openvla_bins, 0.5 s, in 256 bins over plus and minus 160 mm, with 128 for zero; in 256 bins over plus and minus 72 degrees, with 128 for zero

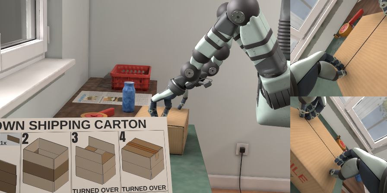R 117 36 1683, -21 95 22, -98 -22 1, 23, tips 13 21 104, 17 56 105, 3 57 105, -11 57 102. L 51 75 1506, -6 97 23, 97 11 -23, 8, tips 14 -28 105, 18 -48 106, 5 -48 104, -11 -45 102. Base. Camera 1274, 4 -98 -22

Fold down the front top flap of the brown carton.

128 128 128 128 128 128 84 127 128 128 128 128 128 128 128 128 128 128 128 127 131 124 128 128 128 153 127 145 127 128 115 128 126 109 128 128 114 128 128 128 128
